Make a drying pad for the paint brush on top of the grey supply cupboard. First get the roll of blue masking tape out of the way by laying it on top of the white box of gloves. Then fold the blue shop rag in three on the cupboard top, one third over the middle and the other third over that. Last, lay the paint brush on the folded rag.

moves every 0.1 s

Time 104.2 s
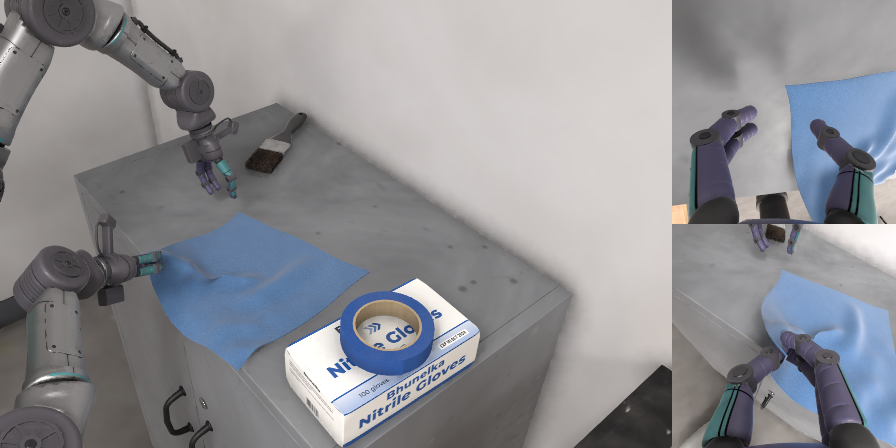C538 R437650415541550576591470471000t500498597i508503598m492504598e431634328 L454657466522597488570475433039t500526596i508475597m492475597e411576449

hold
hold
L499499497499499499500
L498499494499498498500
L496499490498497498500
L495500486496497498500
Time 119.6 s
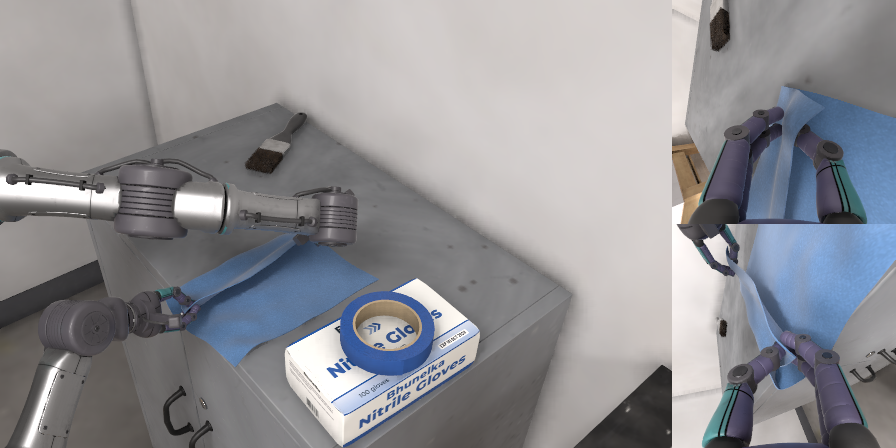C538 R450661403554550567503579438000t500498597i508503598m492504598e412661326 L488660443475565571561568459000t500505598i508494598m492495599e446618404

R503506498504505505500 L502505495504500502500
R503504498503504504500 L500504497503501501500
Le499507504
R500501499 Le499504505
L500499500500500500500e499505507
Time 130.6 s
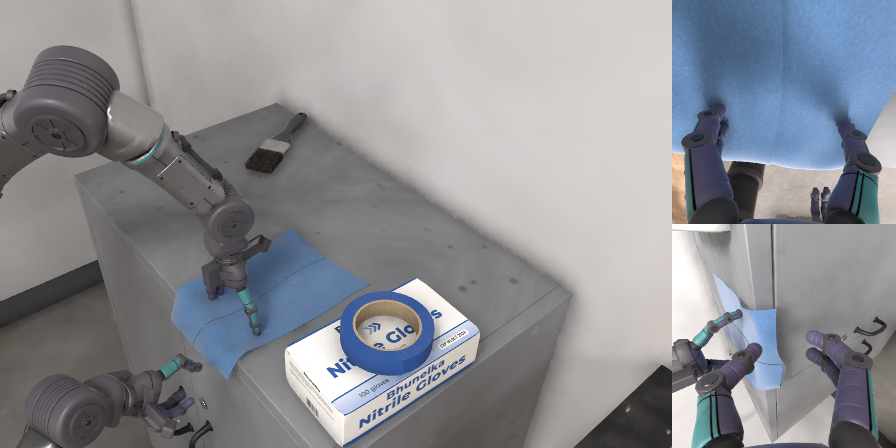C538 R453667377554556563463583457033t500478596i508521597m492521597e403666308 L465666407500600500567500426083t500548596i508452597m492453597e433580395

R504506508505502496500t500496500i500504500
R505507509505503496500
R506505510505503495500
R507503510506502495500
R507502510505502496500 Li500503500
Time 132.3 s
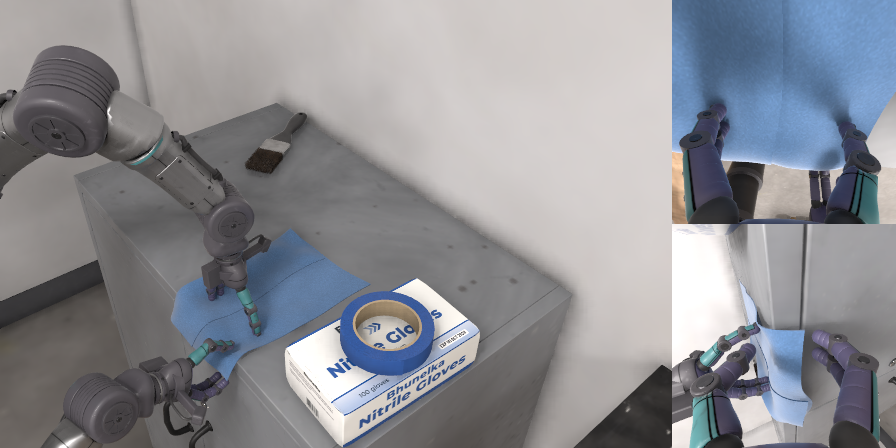C538 R462670387565538566473593473042t500473596i508526597m492526596e402668316 L465666407500600500567500426083t500548596i508453597m492453597e433580395

R502499504
R502500504
R501500502
hold
hold
hold
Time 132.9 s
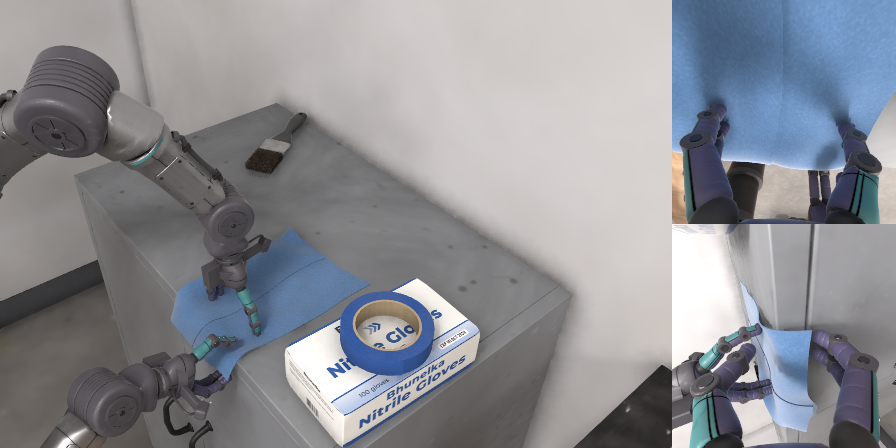C538 R463670389566538565473593473042t500473596i508526597m492526596e403668318 L465666407499600500567500426083t500548596i508453597m492453597e433580395

R500498500t500504500i500496500m500496500
R501497500t500505500i500495500m500495500 Lm500500501
R501497500501500499500t500505500i500495500m500495500
R500497499t500505500i500495500m500495500
Rt500505500i500495500m500495500 Lm500501500
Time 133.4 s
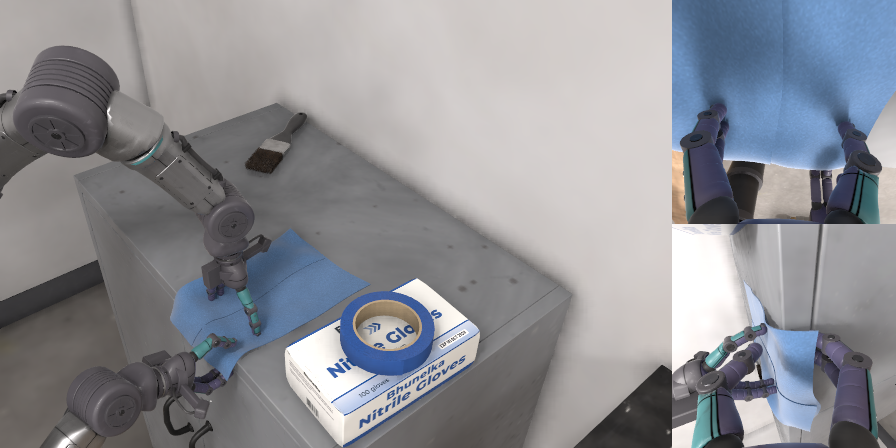C538 R463668388566537566474593474031t500479596i508521597m492521597e403667318 L465666407499600500567500426083t500548596i508453597m492453597e433580395

R500498499t500505500i500495500m500495500
Rt500505500i500495500m500495500
R500499499t500505500i500495500m500495500 Lm500501500
R499499499t500505500i500495500m500495500 Li500501501
R498498499t500505500i500495500m500495500
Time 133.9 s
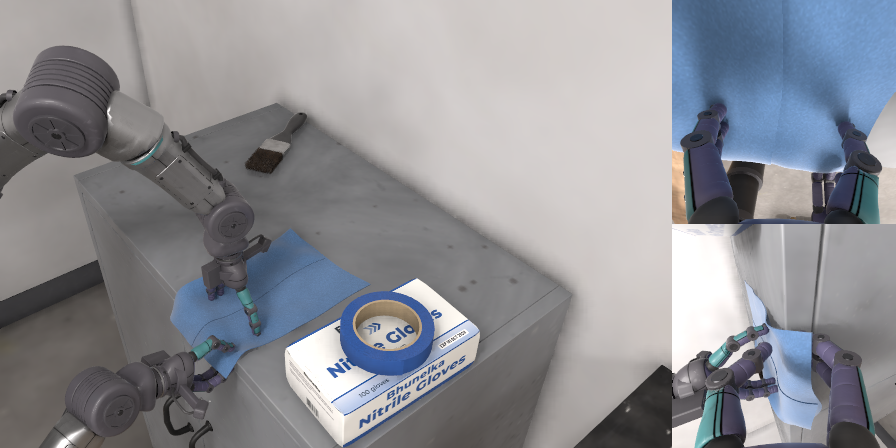C538 R463668388566537566474593474016t500486596i508513597m492514597e403667317 L465666407499600500567500426083t500548596i508453597m492453597e433580395

Rt500505500i500495500m500495500
Rt500505500i500495500m500495500
R500500500t500505500i500494500m500495500
Rt500505500i500494500m500495500
Rt500505500i500494500m500495500
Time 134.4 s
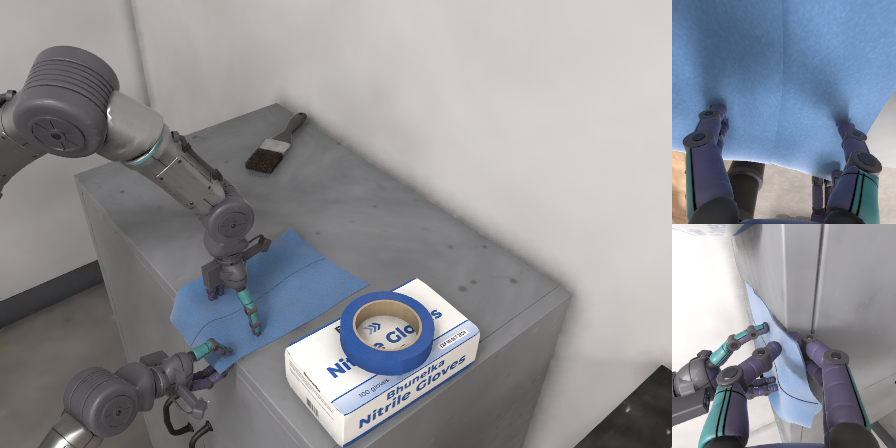C538 R463668388566537566474593474002t500493596i508506597m492507597e403668317 L465666407500600500567500426083t500548596i508453597m492453597e433580395

Rt500505500i500494500m500495500
Rt500506500i500494500m500495500
Rt500507499i500493499m500494499
Rt500503499m500492499 Li500502500
Rt500503498m500491498
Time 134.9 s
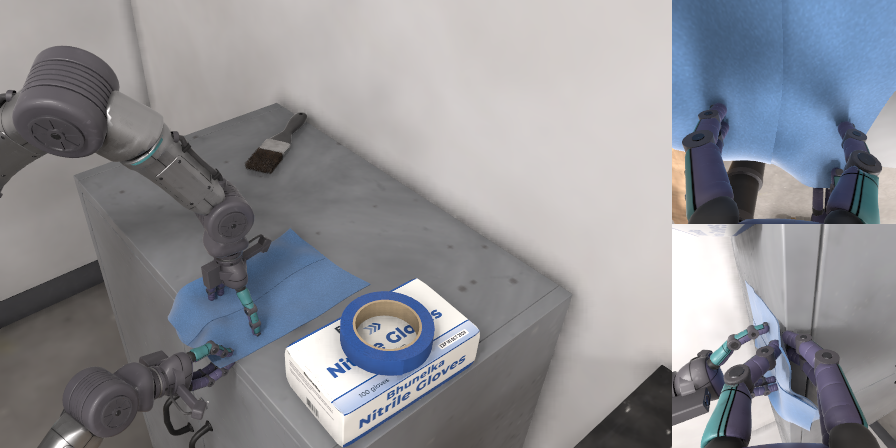C538 R463668388566537566474593474000t500493598i508504599m492505599e403668317 L465666407500600500567500426083t500548596i508453597m492453597e433580395

Rt500511495i500491496m500492496
Rt500517492i500487494m500489494 Lm500501500
Rt500521489i500484491m500487492
hold
L500499501t500496500i500504500m500504500
Ri500485492 L501496501t500493500i500507500m500507500
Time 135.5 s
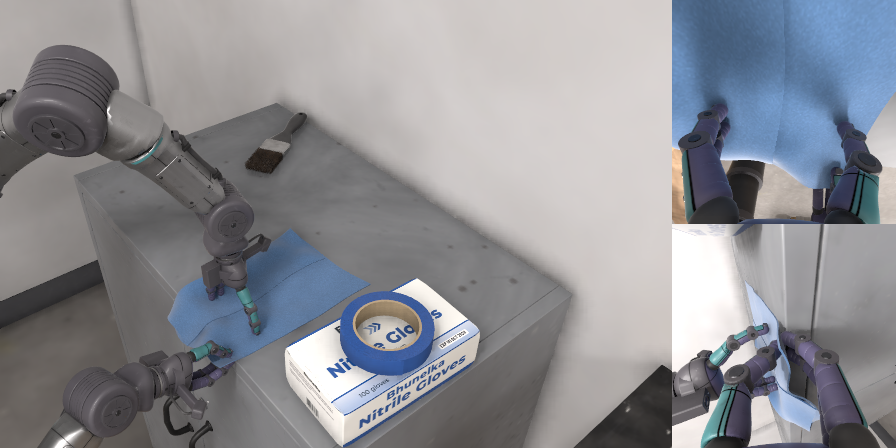C538 R463668388566537566474593474000t500495598i508503598m492506598e403668317 L465666408500600499567500426079t500546596i508455597m492455597e433580395

L502491502t500490500i500510500m500510500
L504487503t500489500i500511500m500510500
L506486504501500500500t500491500i500511500m500511500
L507488503502500501500t500494500i500511500m500511500
R500498500499499500500 L508489503502500502500t500495500i500505500m500505500
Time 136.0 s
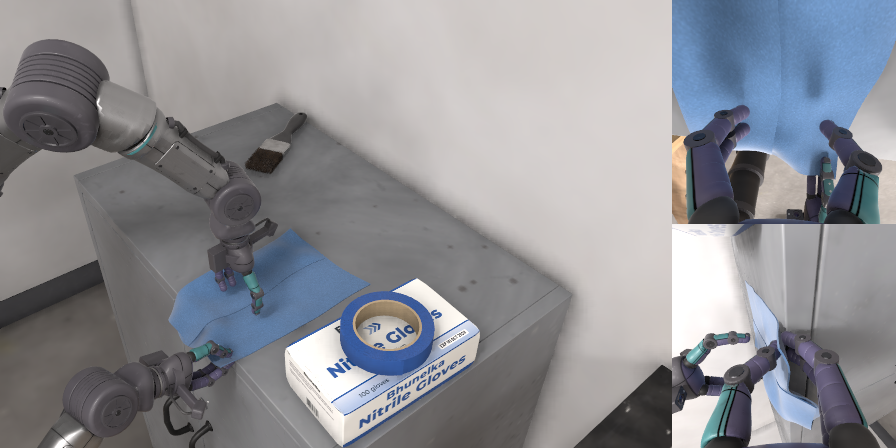C538 R463667388566537566474593474000t500495598i508503598m492506598e403668317 L467660409499600501567502426050t500533596i508471597m492471597e431578394

R499494500497498499500 L511490502503501503500t500495500i500505500m500505500
R498491499495497497500 L515491501504501503500t500494500m500504500e504507498
R498489499493496495500 L518492500505501503500t500501500i500505500m500505500e507509501
R498488500491495494500t500515492i500488494m500488494 L519494500504500503500t500503500i500501500m500501500
R498489501491494493500t500511495i500491496m500491496e509493498 L519495501504500503500t500501500i500501500m500501500
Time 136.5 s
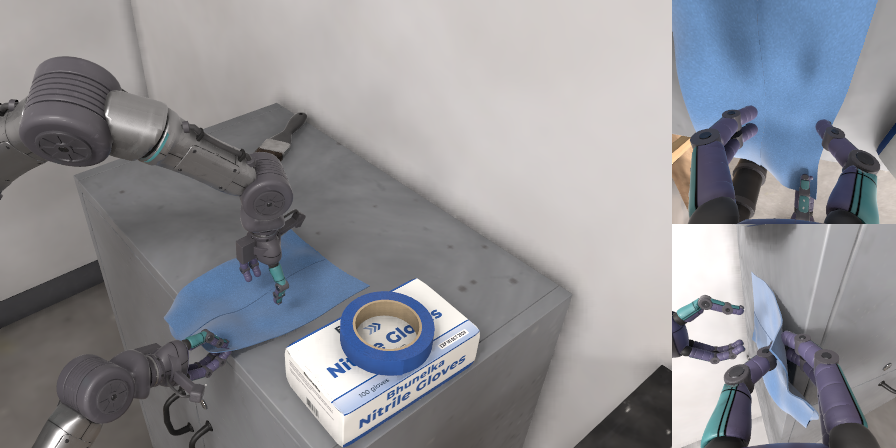C538 R462662388564540566483591461000t500495598i508503598m492506598e407665315 L476656410493599508566511425044t500531596i508475597m492475597e434582393

R498491501491493493500 L517497501504500503500t500498500
R498492501492493493500 L515498500504501503500t500493500i500505500m500505500
R498492501492494494500 L512498499505501504500t500499500i500499500m500500501
R497492502492494493500 L511499498505500504500t500498500i500499500m500499500
R498493502491493493500 L510500497505500504500
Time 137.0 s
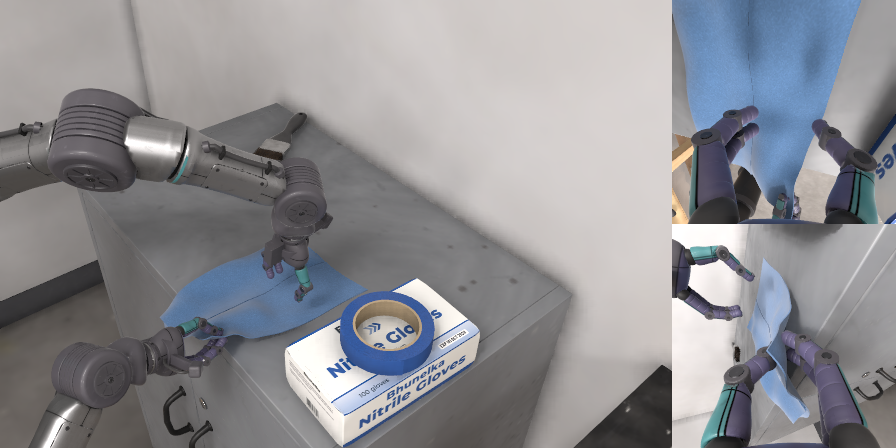C538 R461658388561542567500585447000t500495598i508503598m492506598e412661314 L483655409487598517564522426040t500527596i508475597m492476597e438590393

R499493502491493494500 L508500497504501503500
R499494503492494494500 L507500497504501503500t500499500
R499495503492494493500 L507501496505500504500
R499495504492493493500 L507501495505500504500
R499496503492493493500 L506501495505501504500
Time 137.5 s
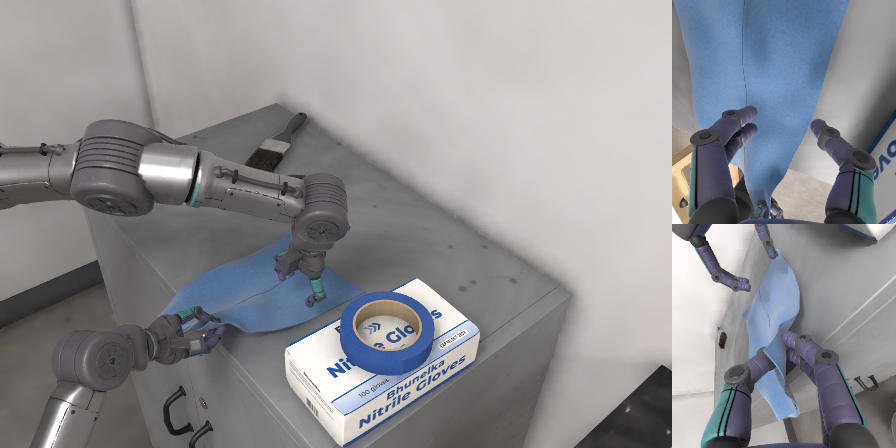C538 R461655390558546567516574435000t500495598i508503598m492506598e418656312 L487655407480595526561532428040t500526596i508475597m492475597e442599394

R499498503492494494500 L505501495504501503500
R500499503494496495500 L503501495503500502500
R500499503496497497500 L501501497502500502500
L500500499501500501500
R500499500
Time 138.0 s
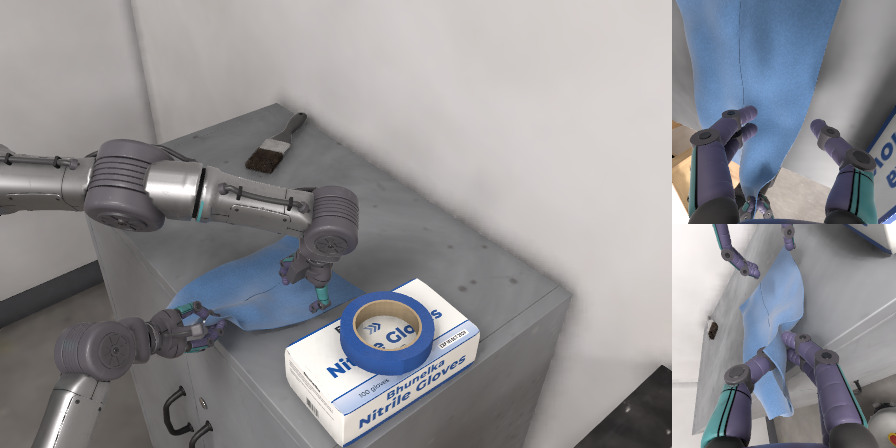C538 R461655391557548567525567430000t500495598i508503598m492506598e420653313 L488656406477593530560537429040t500526596i508475597m492475597e443605395

hold
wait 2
L498501497
L496503495500501501500
L493504492501502501500
L490505491501502502500
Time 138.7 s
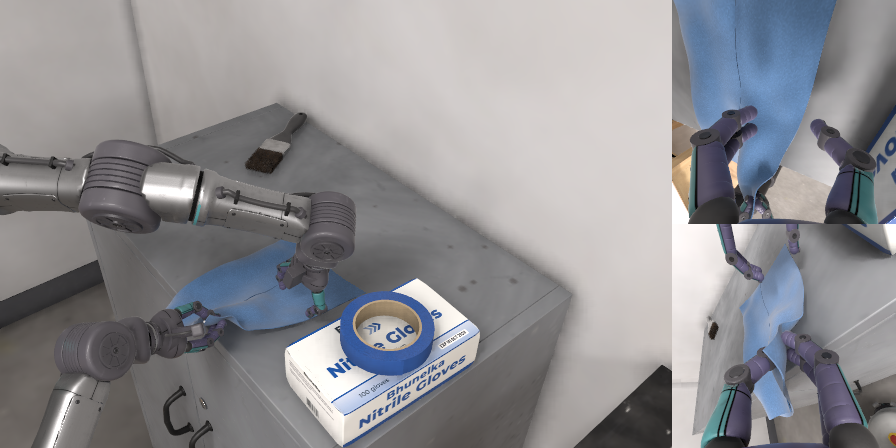C538 R461655391557548567525568430000t500495598i508503598m492506598e420653313 L487657404477592531559538429040t500526596i508475597m492475597e442604392

L489505490501502502500
L489506491501503502500
L488506493502503501500
L488505495501502501500e494490492
L488506495501501501500e496490497
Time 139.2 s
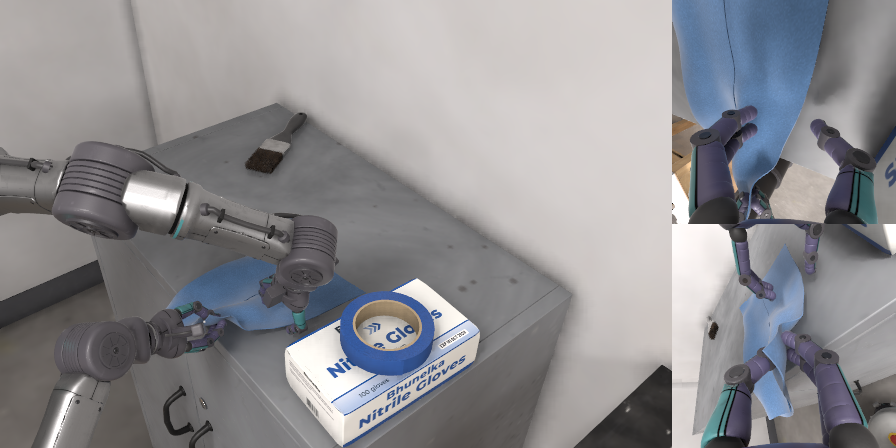C538 R461655391557548567525568431000t500495598i508503598m492506598e420653313 L480660400476591534554542427040t500526596i508475597m492475597e439600386

L488507496e497492498
L488507497e496492497
L488505498e496491497
L488502502e496490499
L489501505e497490501
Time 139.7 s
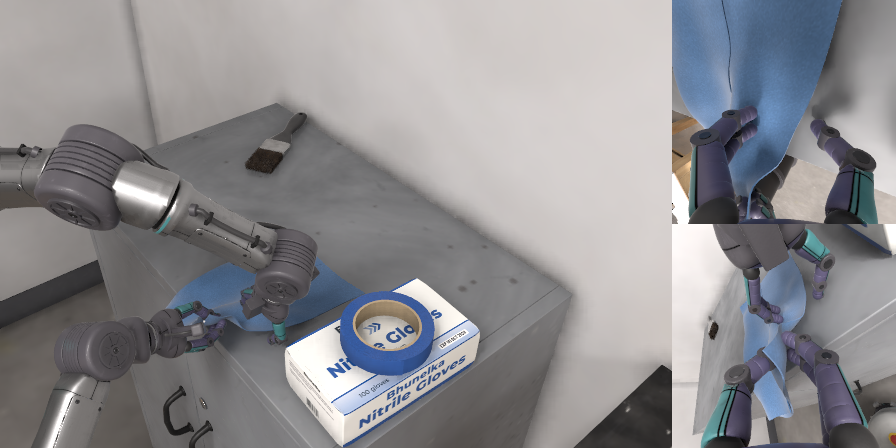C538 R461655391557548567525568431000t500495598i508503598m492506598e421653313 L474663399475591534554542427040t500526596i508475597m492475597e437595385

L490500510e498489506
L491499513e500488509
L493500513e500491510
L495500510e500494508
L497500505
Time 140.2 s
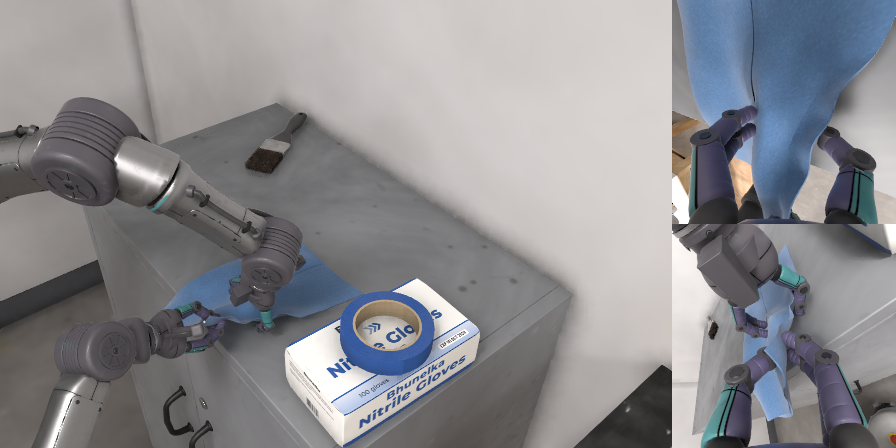C538 R461655391557548567525568430000t500495598i508503598m492506598e421653313 L470663404475591534554542427040t500526596i508475597m492475597e437590389

hold
hold
hold
L502500502500501500500
L504501503501501499500
L507501505502501498500e503502506
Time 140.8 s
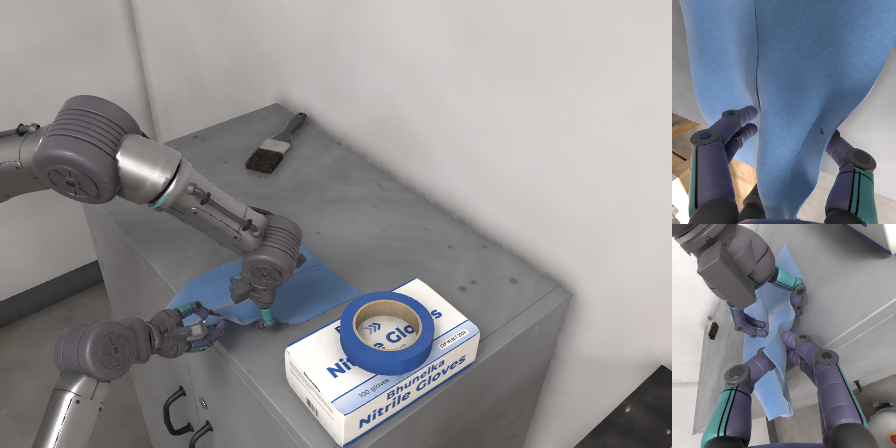C538 R461655391557548567525568431000t500495598i508503598m492506598e421653313 L471663405476591535554542427040t500526596i508475597m492475597e437590389

L509500506502501498500e504502508
L510500506502501497500
L510499506503502497500
L511500506503502497500
L511500506502501497500
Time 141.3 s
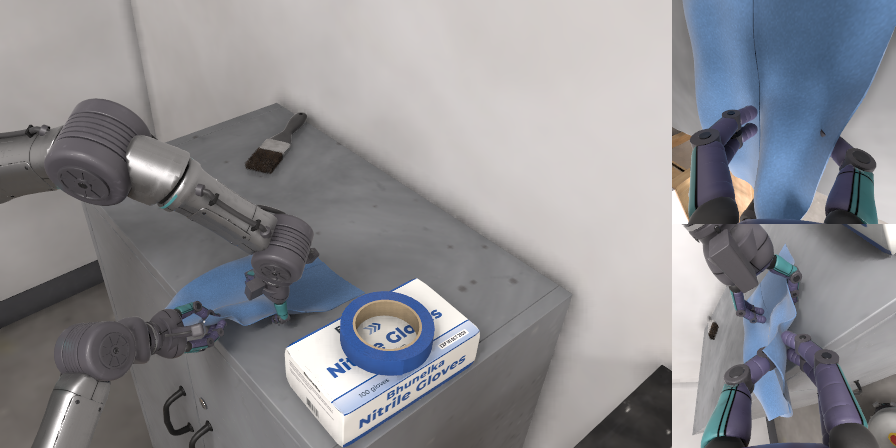C538 R461655391557548567525568431000t500495598i508503598m492506598e420653313 L476663409481590540554543427040t500526596i508475597m492475597e439592392

L510500506502501497500
L509499506503502497500
L509499506
L510499506502501498500
L510500506502501497500
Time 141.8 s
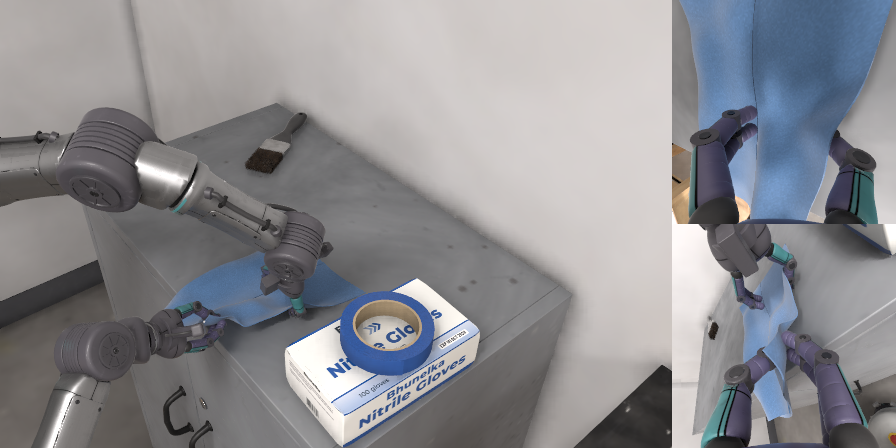C538 R461655391557548567525568431000t500495598i508503598m492506598e420653313 L482663412486589543554543428040t500526596i508475597m492475597e440595393

L510500506502501497500
L509501506502501497500
L509501506502500497500
L510500506502500497500
L510500507502501498500
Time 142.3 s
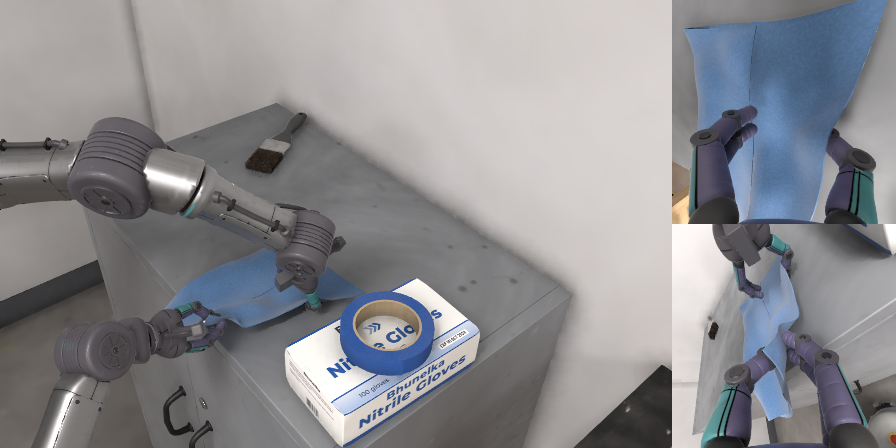C538 R461655391557548567525568431000t500495598i508503598m492506598e420653313 L487664415492588547556543429039t500525596i508475597m492475597e442599394

L510500507502501498500
L510500507502501497500
L510500507502501497500
L509500507501501497500
L510500507501501497500
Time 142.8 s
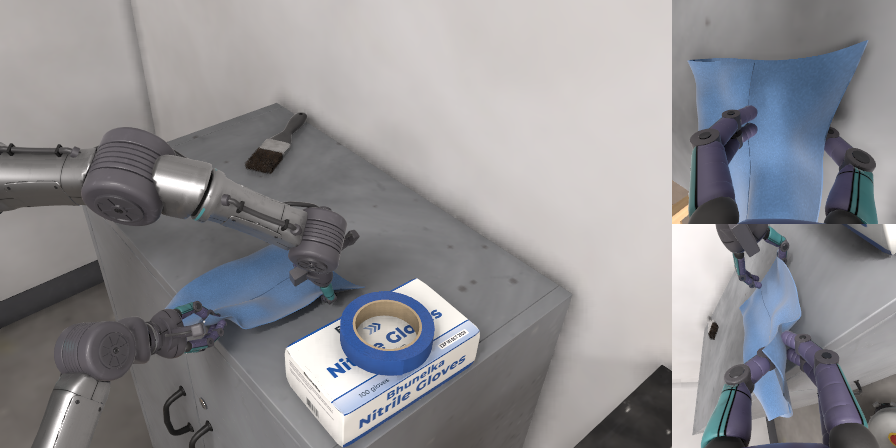C538 R461655391557548567525568431000t500495598i508503598m492506598e420653313 L493664419497587549556542429039t500525596i508475597m492475597e443603397

L510500507502500498500
L509500506502500498500
L506499504
hold
L500500501
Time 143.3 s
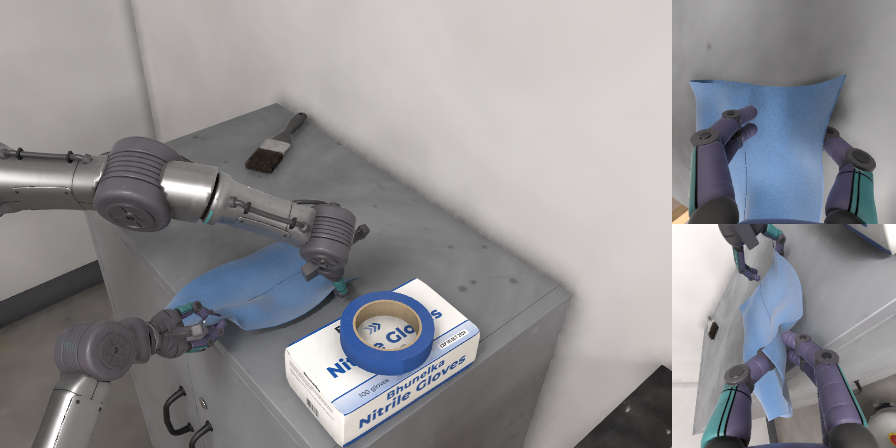C538 R461655391557548567525568431000t500495598i508503598m492506598e421653313 L497664421499586551557542430039t500526596i508475597m492475597e445607399

hold
hold
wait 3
L501499502t500499500i500501500m500501500
L502499503t500495500i500505500m500505500
L502499503
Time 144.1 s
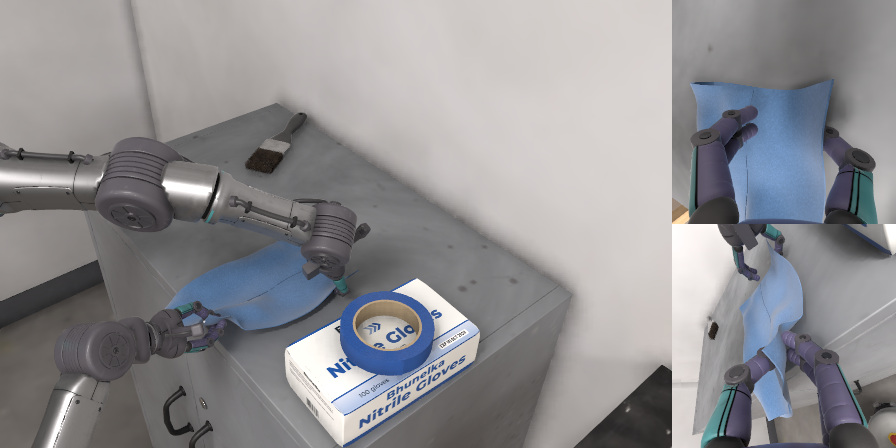C538 R461655391557548567525568431000t500495598i508503598m492506598e421653313 L497664422499586551557542430037t500524596i508476597m492476597e445608400

L502499502t500495500i500505500m500505500
Lt500495500i500505500m500505500
Lt500495500i500505500m500505500
Lt500494500i500505500m500505500
L500499500t500494500i500505500m500505500
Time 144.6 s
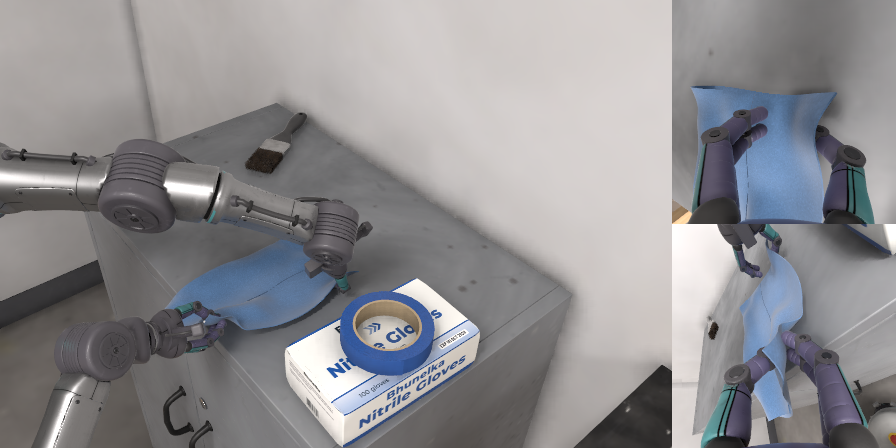C538 R461655391557548567525568431000t500495598i508503598m492506598e420653313 L498663423499586551557542430022t500517596i508483597m492483597e445609400

Lt500494500i500505500m500505500
Lt500494500i500505500m500505500
Lt500494500i500505500m500505500
Lt500494500i500505500m500505500
Lt500494500i500505500m500505500
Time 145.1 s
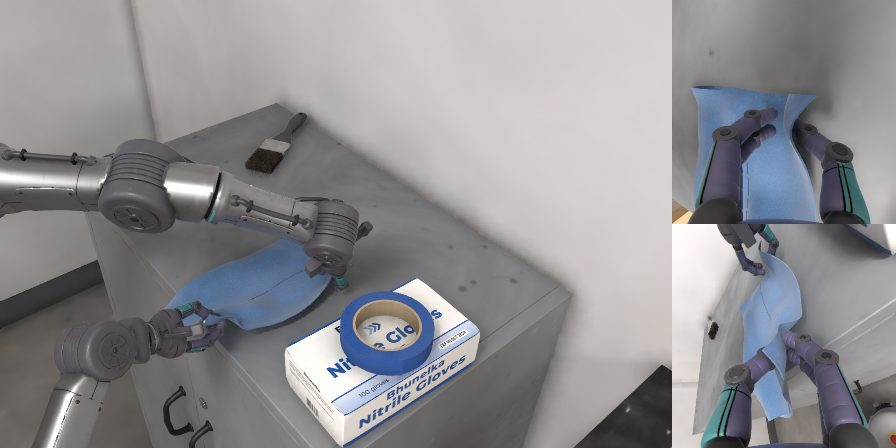C538 R461655391557548567525568431000t500495598i508503598m492506598e420653313 L498663423499586551557542430006t500508596i508490597m492490597e445609400

Lt500494500i500505500m500505500
Lt500494500i500505500m500505500
Lt500494500i500505500m500505500
Li500506499m500506499
Li500507499m500508499
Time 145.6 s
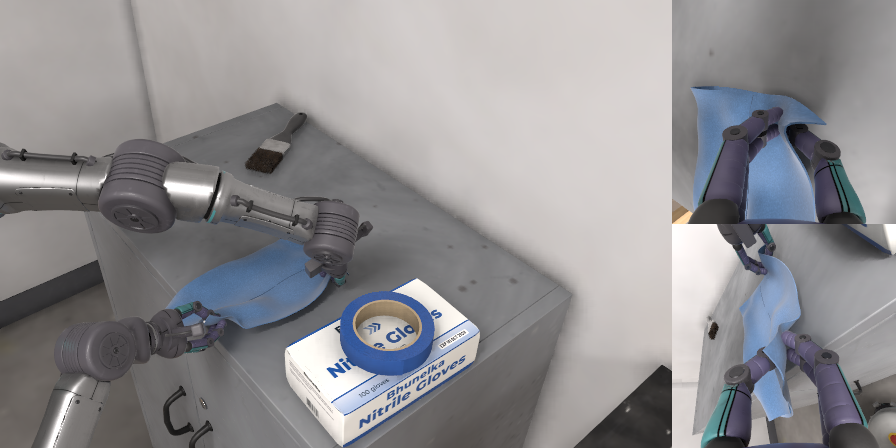C538 R461655391557548567525568431000t500495598i508503598m492506598e420653313 L498663423499586551557542430000t500503598i508494598m492493598e445609400

Lt500497498i500508499m500509499
Lt500495498i500507499m500508498
Lt500488494i500508496m500509495
Lt500482491i500511494m500512493
Lt500479488i500513492m500515492
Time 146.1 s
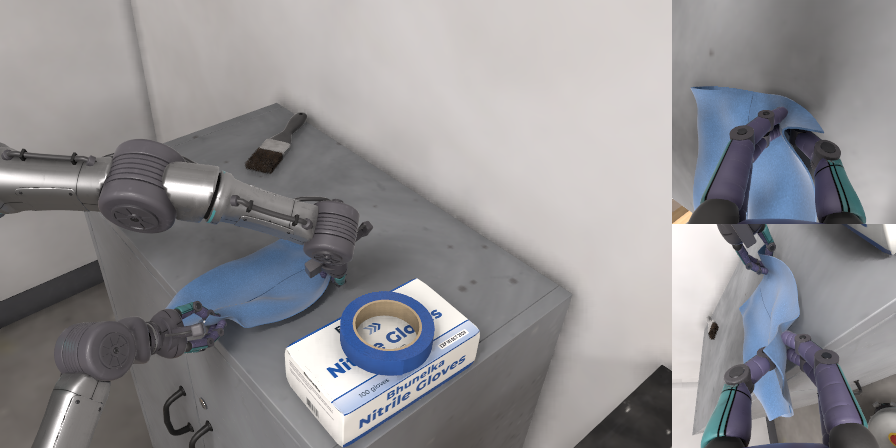C538 R461655391557548567525568431000t500495598i508503598m492506598e420653313 L498663423499586551557542430000t500503598i508498598m492495599e445609400

Lm500516492
hold
hold
R499499501499499498500 L499498501499500499500
R498498502497497496500e500500502 L498497502498500498500
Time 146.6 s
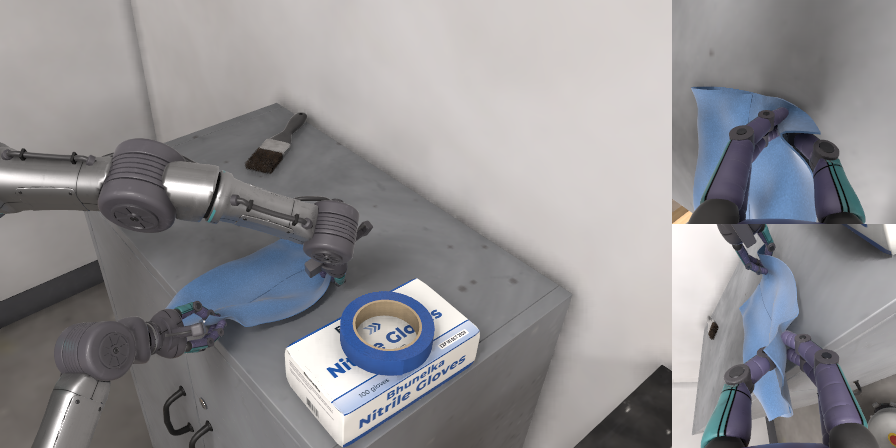C538 R461655391557548567526567430000t500495598i508503598m492506598e421653313 L498663423500586551557542430000t500502598i508498597m492494599e445608400

R497497503495495493500 L498495504496500498500
R496496503493494491500 L498493505495500497500
R496496504492494491500 L498492505495500496500
R496497504493494491500 L497492505495501496500
R495497504493493491500 L497493505494501497500
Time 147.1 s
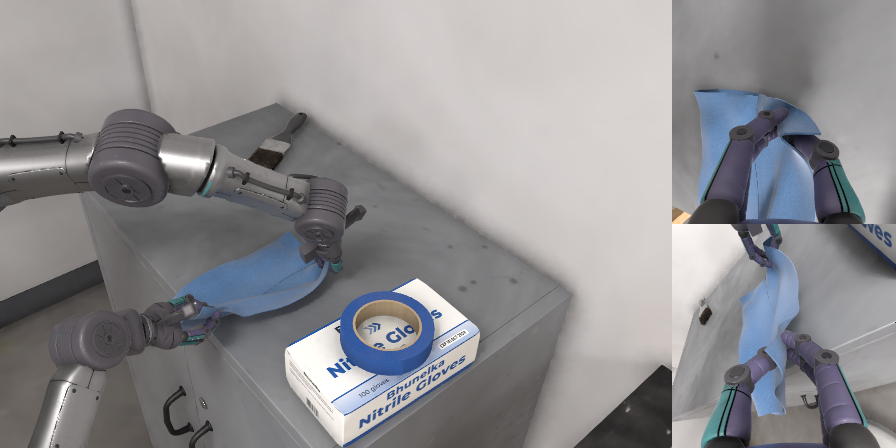C538 R459654393557548567540555427000t500495598i508503598m492506598e423650313 L497660425504590544559533427000t500502598i508499597m492494599e443599402

R495497504493493491500 L497494506494500497500
R495497504493493491500 L497495506494500496500
R495497504493493491500 L496495506494500496500
R495498504493493491500 L496495505494501495500
R495499504493493491500 L496496505493501494500
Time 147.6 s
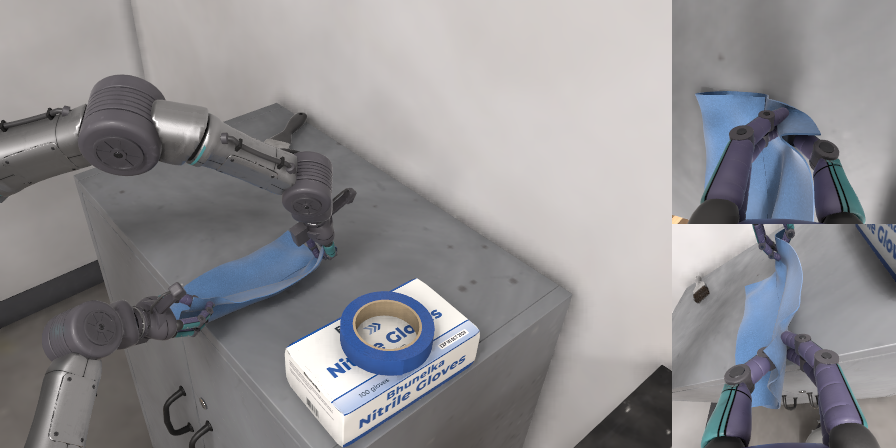C538 R457652395557547568557537427000t500495598i508503598m492506598e425646313 L495657428511593534560521423000t500502598i508499597m492494599e441591406

R495499504493493491500 L496497506493501494500
R495499505493493491500 L496497507493501495500
R495499505493493491500 L496497506493501495500
R495499505493493491500e503496503 L496497505493501494500
R495499505493493491500 L496497506493501494500
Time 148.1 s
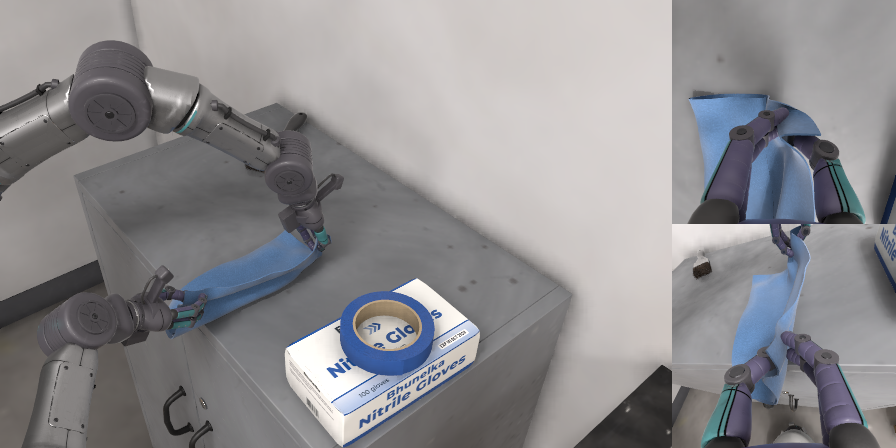C538 R454652397556547569571517431000t500495598i508503598m492506598e428643314 L494656430521595521560505420000t500502598i508499597m492494599e438584413

R495499504493493491500 L496496506494500495500
R496500503494494493500 L496497505495500496500
R497500502496496495500 L497498503496501496500
hold
R499499501499499499500
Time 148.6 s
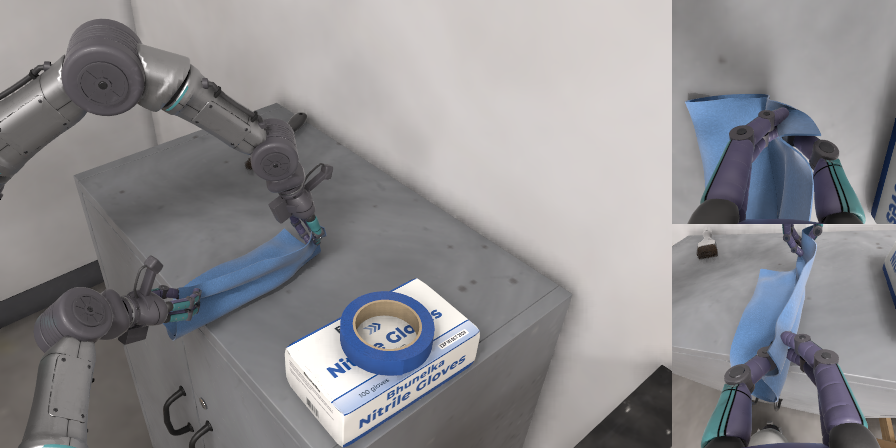C538 R453652399555547570578500438000t500495598i508503598m492506598e429640315 L492655433529595512559492420000t500502598i508499597m492494599e435581419

hold
R500500500
L500500501
R498500501499499498500 L499500502499500499500
R497500502497497496500 L498500503498500497500
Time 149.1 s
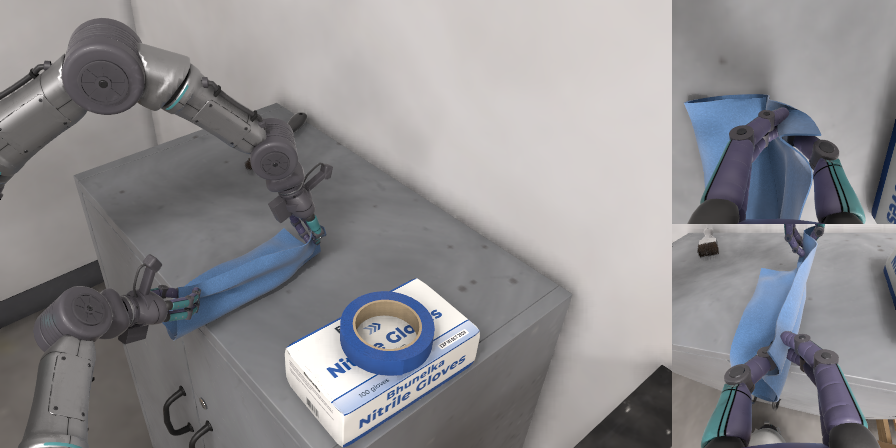C538 R452652400554547570579498439000t500495598i508503598m492506598e429640315 L492655433530595511559490420000t500502598i508499597m492494599e435581419

R496500503495494494500 L497499504496500495500
R495500504493493492500 L495500505495500495500
R494501504492492490500 L495501505495500494500
R494502504493492490500 L495501506495500493500
R495502504493492491500 L495501506494501493500
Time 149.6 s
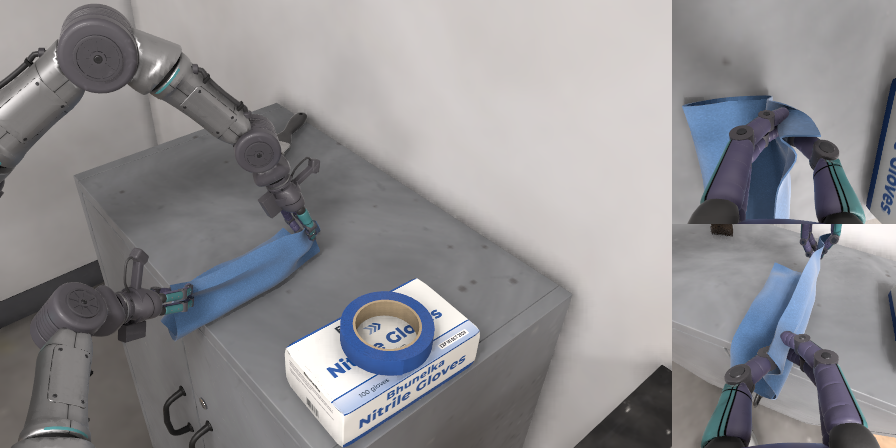C538 R450652402553547571585480451000t500495598i508503598m492506598e431636316 L490655435539592503557478421000t500502598i508499597m492494599e431579427

R496502505492492491500 L495502506494501494500
R496503505492492490500 L495502506495500494500
R495503505493492490500e501496505 L495502505495500494500
R495502504493493491500 L496501505495500493500
R496503505492493491500 L496501505495500493500
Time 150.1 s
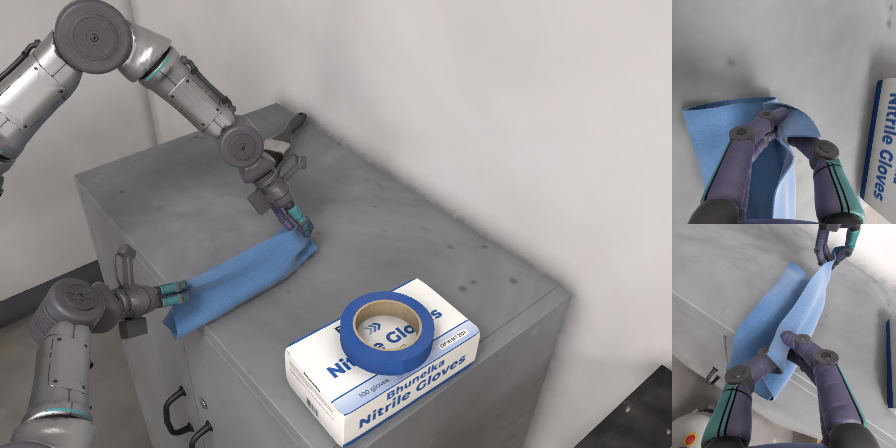C538 R447654405551549571585457469000t500496598i508503598m492506598e432632319 L488656438551586493553463424000t500502598i508498597m492494599e427580438

R496503505493492491500 L496501505494501494500
R495503504493491490500 L495501505494501494500
R494503504493492490500 L495502505494501494500
R495505504493492491500 L495503505494501494500
R496505504493492491500 L496504505494501495500
